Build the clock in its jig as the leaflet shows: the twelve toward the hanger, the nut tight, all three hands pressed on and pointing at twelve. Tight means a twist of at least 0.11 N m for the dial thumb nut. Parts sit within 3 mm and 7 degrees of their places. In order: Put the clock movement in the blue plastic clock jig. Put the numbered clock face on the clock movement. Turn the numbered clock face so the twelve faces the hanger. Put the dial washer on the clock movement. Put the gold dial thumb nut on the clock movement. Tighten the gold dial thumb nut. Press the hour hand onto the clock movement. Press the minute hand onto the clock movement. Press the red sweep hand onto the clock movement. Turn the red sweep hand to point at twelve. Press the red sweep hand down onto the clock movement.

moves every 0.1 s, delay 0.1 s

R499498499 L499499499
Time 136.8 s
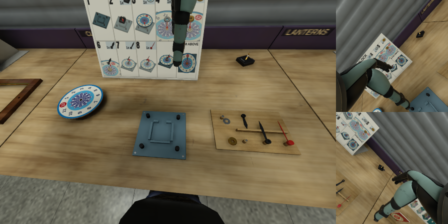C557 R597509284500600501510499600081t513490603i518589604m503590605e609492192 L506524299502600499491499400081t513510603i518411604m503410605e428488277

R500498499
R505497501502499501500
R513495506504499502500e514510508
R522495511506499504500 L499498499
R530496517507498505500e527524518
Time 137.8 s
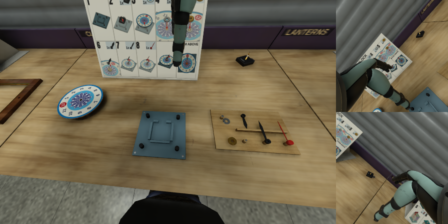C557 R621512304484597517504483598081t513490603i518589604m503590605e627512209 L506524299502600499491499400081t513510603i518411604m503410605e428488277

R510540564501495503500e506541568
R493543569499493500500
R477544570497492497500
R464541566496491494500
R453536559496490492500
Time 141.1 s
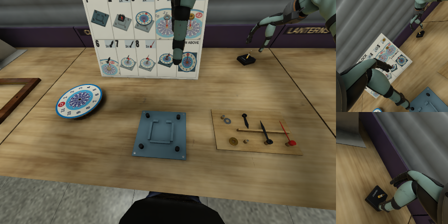C557 R587564372500600500469500595057t513507606i518576606m504578605e597540279 L506523298502600499491499400081t513510603i518411604m503410605e428488276

R499516499
R499515498m500501500
R499514498
R499509498
R499505498
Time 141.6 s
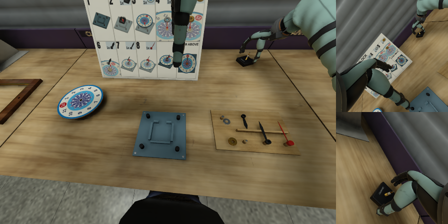C557 R588574373500600501469500595069t513499605i518581605m504580605e598546279 L506524299502600499491499400081t513510603i518411604m503410605e428488277

hold
R499499498
hold
hold
R499500498
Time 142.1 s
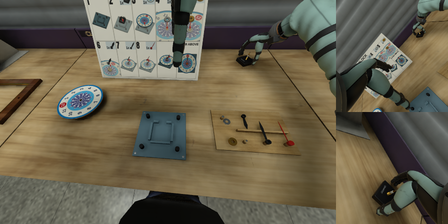C557 R588576373500600501469499595070t513498605i518581605m504581605e598547279 L506524299502600499491499400081t513510603i518411604m503410605e428488277

R499502497
R499502497
R500501498
hold
hold
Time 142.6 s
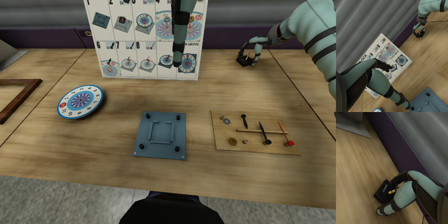C557 R588578373500600501469499595070t513498605i518581605m504581605e599548278 L506524299502600499491499400081t513510603i518411604m503410605e428488277

hold
Rt500505500i500494500m500494500
Rt500511500i500488500m500489500
Rt500511500i500487500m500488500
Rt500511500i500488500m500488500
Rt500502500i500499500m500500499
Rt500511500i500495500m500499500
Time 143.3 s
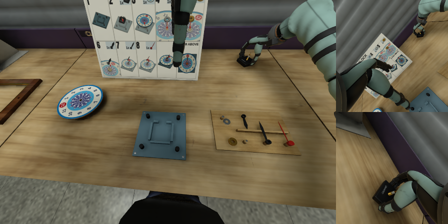C557 R588578373500600501469499595052t513505605i518570605m504570606e599548278 L506524299502600499491499400081t513510603i518411604m503410605e428488277

Rt501519498i500491499m500497499
Rt501521498i500488499m500494499
Ri499486499m500492499
hold
Rt501520498
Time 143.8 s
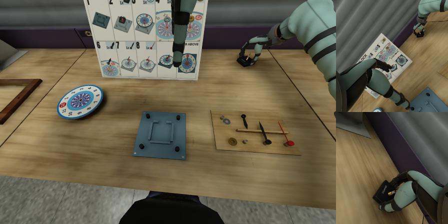C557 R588578373500600501469499595051t513507605i518570605m503571605e599548278 L506524299502600499491499400081t513510603i518411604m503410605e428488277

hold
hold
R499495498
R499490498
R499484498
R498479497500499500500
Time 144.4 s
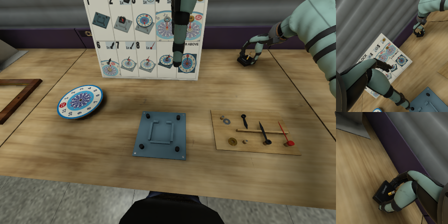C557 R588576373500600501469499595051t513507605i517570606m503571605e599547278 L506524299502600499491499400081t513510603i518411604m503410605e428488277

R497474495500498500500
R495470493500496500500
R493472489500495500500
R491476485500495500500
R490482483500493500500
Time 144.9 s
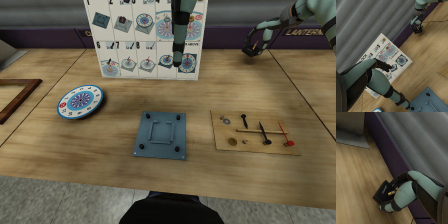C557 R586564370500600501464499593051t513507605i517570606m503571605e599541278 L506524299502600499491499400081t513510603i518411604m503410605e428488277

R487486482500490500500
R486489479500489501500
R484490476500490501500e512501491
R485493476499491500500
R486496478499492500500
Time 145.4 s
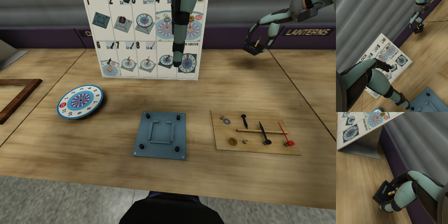C557 R579557360500600501449499586051t513507605i517570606m503571605e606541274 L506524299502600499491499400081t513510603i518411604m503410605e428488277

R488498483500494501500
R492499489499496501500
R496498494
R498498497500499500500
hold
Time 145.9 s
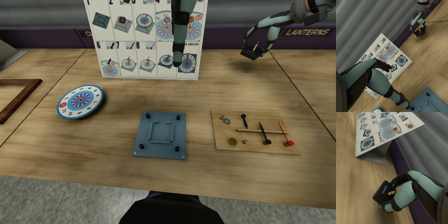C557 R575556353500600500441499581051t513507605i517570606m503571605e610542271 L506524299502600499491499400081t513510603i518411604m503410605e428488277

hold
B499500500
B491502500
B476504500
B462506500
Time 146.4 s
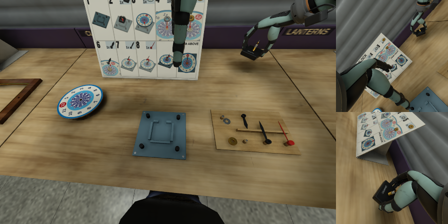C557 R574557352499600500440499580051t513507605i517570606m503571605e609542269 L506524299502600499491499400081t513510603i518411604m503410605e428488275

B453508500
B451509500
B457508501
Rt500520497i500487498 B470505501
B486502500
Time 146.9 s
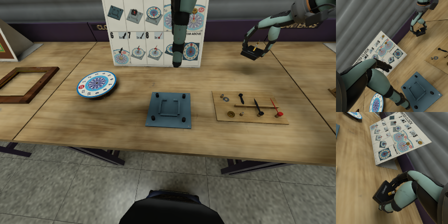C557 R575555353500600502440499580051t513507605i517570606m503571605e610542272 L506523299502600500491500400081t513510603i518411604m503410605e429489279

hold
hold
hold
hold
hold
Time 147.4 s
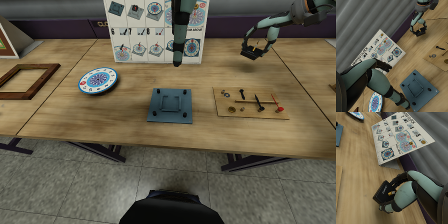C557 R574557353499600500440499580051t512507604i517570605m503571605e609542270 L506524299502600499491499400081t513510603i518411604m503410605e428488276

hold
hold
hold
hold
hold
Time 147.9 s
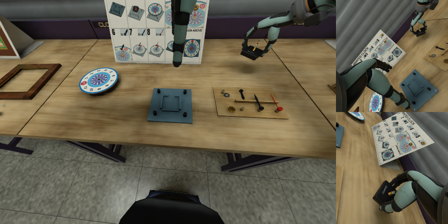C557 R574556353499600501440499580051t512507604i517570605m503571605e610542270 L506524299502600499491499400081t513510603i518411604m503410605e428488277

L499498499
L500498502501500498500
L502497506503501496500
L503495510505502494500e495504503
L504493513507502492500
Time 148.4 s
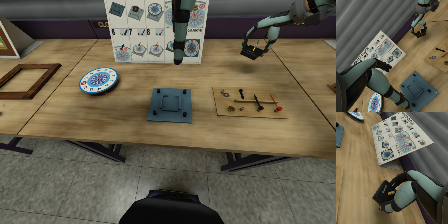C557 R574556353500600501440499580051t512507604i517570605m503571605e610542270 L506523301505600501490502400081t513510603i518411604m503410605e428489278

L505490515509503490500e491506502
L505487518511505489500e489507502
L506483521514506488500e487509503
R499498499t502521498 L507480522516508487500e486510503
L507477522519510487500e484511502
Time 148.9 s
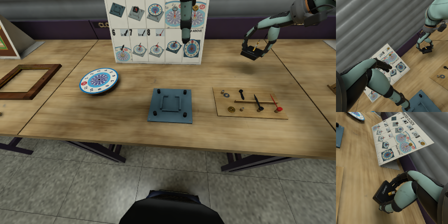C557 R575556353500600501440499580051t512507604i517570605m503571605e610542270 L510518311523596518485522404081t513510603i518411604m503410605e423491278

L505472520522512487500e482511502
L504468517525515489500e481513502
L503466512529517491500e481513500
L501468506532518494500e480515500
L499469498534520498500e479515499
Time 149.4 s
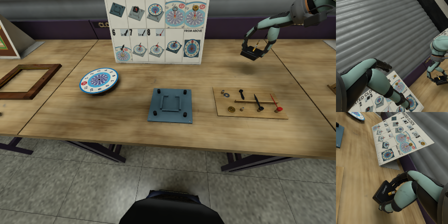C557 R575556353500600501440499580051t513507605i517570605m503571605e610542271 L514502323549574546472563428081t513510603i518411604m503410605e413496277

L498474491536521502500e479515498
L496482483537522507500e479515497
L494493478538521512500e479516496
L492506475539521517500e480516494
L490520475539520521500
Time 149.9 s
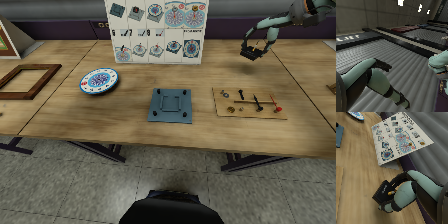C557 R575557353500600501440499580051t513507605i517570605m503571605e610542271 L513491319566542562448585497081t513510603i518411604m503410605e402503275

L486531476538519526500
L481542480536517530500e482511490
L475551486533514533500e483512490
L469557494530511536500e484512490
L462561502527509539500e486511490
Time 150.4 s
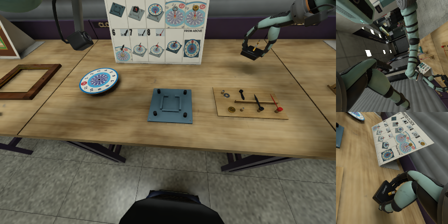C557 R575556353500600501440499580051t513507605i517570605m503571605e610542270 L504510309569532565427529562081t513510603i518411604m503410605e391510268

L455559508524506540500e487509488
L448554512521503540500
L443548515518501539500e489508489
L441539516515498537500
L440532515512496535500
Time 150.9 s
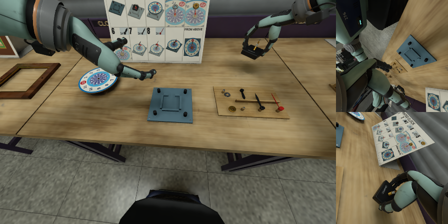C557 R575556353500600501440499580051t513507605i517570605m503571605e610542270 L478540314549544576443450565081t513510603i518411604m503410605e382515260

L441525513510494533500
L444518511508493530500e495506493
L449511509507492527500
L454507506506492523500
L461503503504492519500
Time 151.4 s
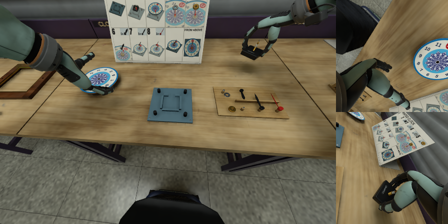C557 R575556353500600501440499580051t513507605i517570605m503571605e610542270 L446552321514547587477416549081t513510603i518411604m503410605e378517252

L468500501503493515500
L475499500503494512500
L481499499502495509500
L489499499501497506500
L496499499
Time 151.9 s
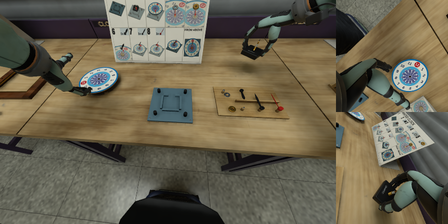C557 R575556353500600501440499580051t513507605i517570605m503571605e610542270 L430553323494542590494409542081t513510603i518411604m503410605e376518249

hold
hold
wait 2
L500497498
hold
L500497498
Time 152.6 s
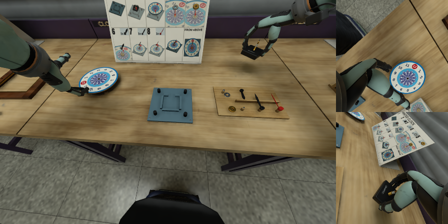C557 R575556353500600501440499580051t513507605i517570605m503571605e610542270 L428553322491542590497409542081t513510603i518411604m503410605e376518249

hold
hold
R499498498
R496498496500499500500
R492498493500497500500
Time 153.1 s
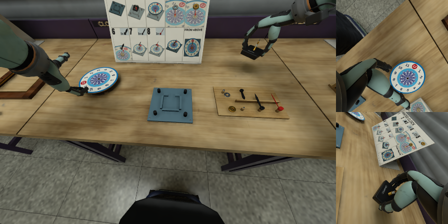C557 R574556352500600501440499580051t513507605i517570605m503571605e610542270 L428553322491542590497409542081t513510603i518411604m503410605e376518249

R485498490500495500500
R479498487500493500500
R474500484500492500500
R471501482500491500500
R469501480500490501500
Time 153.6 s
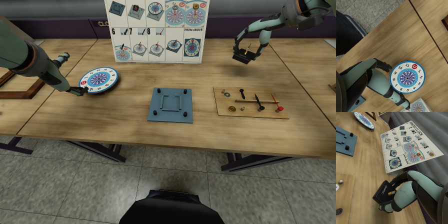C557 R563556346500600501431499573051t513507605i517570605m503571605e610543270 L428553322491542590497409542081t513510603i518411604m503410605e376518249

R467500480500490501500
R466499480499490500500
R466499480499489500500
R467499482500489501500
R469498483500490501500
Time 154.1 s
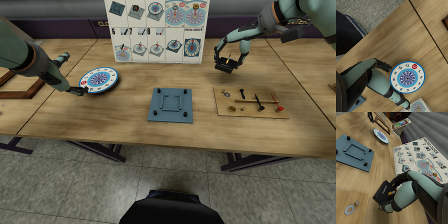C557 R545557335500600501418500558051t513507605i517570605m503571605e608544272 L428553322491542590497409542081t513510603i518411604m503410605e376518249

R468498483500490501500
R467499483500490500500
R465500483500490500500
R465501483500489501500
R466503483500489501500
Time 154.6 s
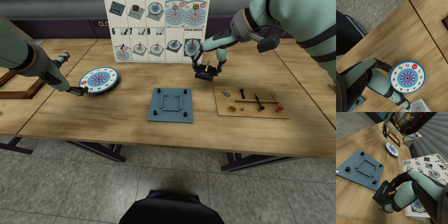C557 R527558326500600501409499541051t513507605i517570605m503571605e602545277 L428553322491542590497409542081t513510603i518411604m503410605e376518249

R467505482500489500500
R468506481500489500500
R469506482500489500500
R472507484500489500500
R476509486499490501500
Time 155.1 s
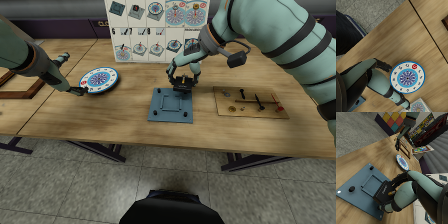C557 R508561317500600501402500521051t513507605i517570605m503571605e592547282 L428553322491542590497409542081t513510603i518411604m503410605e376518249

R481513489500492501500
R486516492500494501500
R492515494500496500500
R496511496500497500500
R499505497
